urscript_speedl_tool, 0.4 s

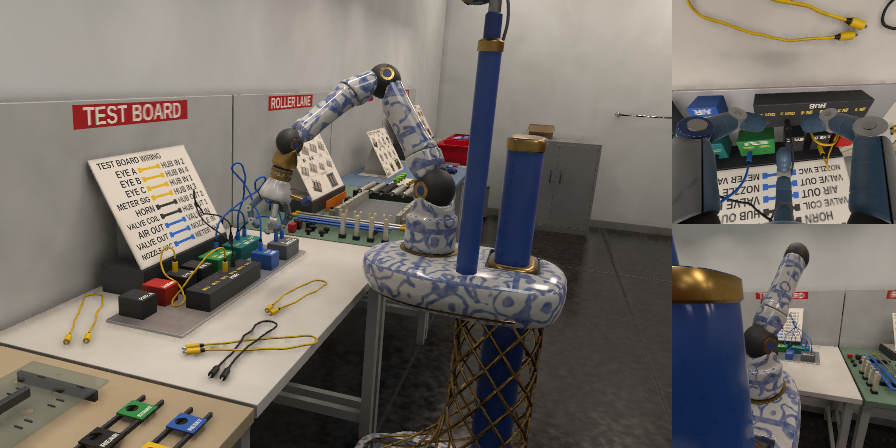R -171 429 1565, -22 97 -6, -72 -21 -66, 43, tips 0 -30 133, 25 14 134, -25 14 134. Base. Camera 597, 1 25 97, 100 -5 0

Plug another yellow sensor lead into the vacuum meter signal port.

speedl(in_tool([0.121, 0.023, 0.087, -0.21, 0.44, 0.53]), a=5)
rq_move(176)
set_thumb([0.000, 0.006, -0.003])
set_index([-0.005, -0.002, -0.002])
set_middle([0.006, -0.002, -0.002])
set_base([0.000, 0.000, 0.000])
